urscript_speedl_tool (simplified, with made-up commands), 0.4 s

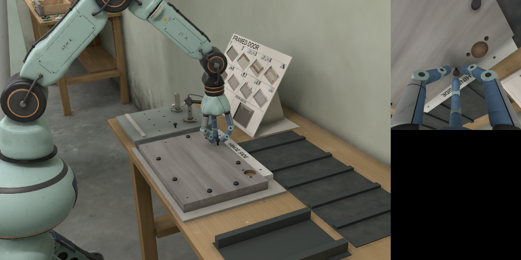R 33 650 1375, 1 100 2, 79 -2 62, 23, tips 0 -19 146, 17 9 147, -17 10 146. Base. Camera 699, -2 41 91, 100 5 0

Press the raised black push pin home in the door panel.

speedl(in_tool([0.002, 0.002, -0.020, 0.03, -0.03, 0.00]), a=5)
rq_move(214)
set_thumb([0.000, 0.000, 0.000])
set_index([0.000, 0.000, 0.000])
set_middle([0.000, 0.000, 0.000])
set_base([0.000, 0.000, 0.000])
